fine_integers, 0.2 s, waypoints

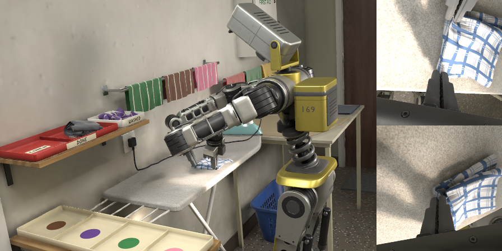R 476 4 911, -20 -29 -94, 0 -96 29, 2. L 374 3 909, 24 -29 -93, 0 -96 29, 2. Base. Camera -519 1483 1513, 55 -80 -24, -84 -54 -10
47582,363,91062,28288,-481,-2902,187,37361,267,90942,28227,525,3493,211,0,0,0

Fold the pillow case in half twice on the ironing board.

47466,1199,90555,28113,-500,-2909,0,37355,1192,90437,28059,556,3447,29,13,0,0
